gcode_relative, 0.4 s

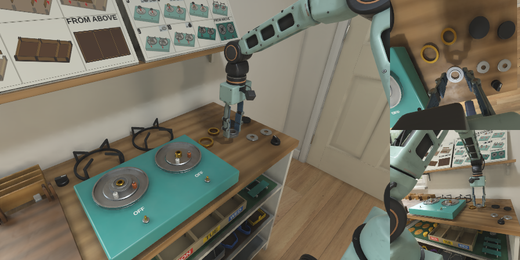R 551 -119 853, 0 0 -100, 0 -100 0, 48. Base. Camera 101 426 1291, 66 -53 -53, -64 -77 -2

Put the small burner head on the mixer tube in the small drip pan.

G91 G1 X5.2 Y70.8 Z21.0 A0.0 B0.0 C0.0 S37.9
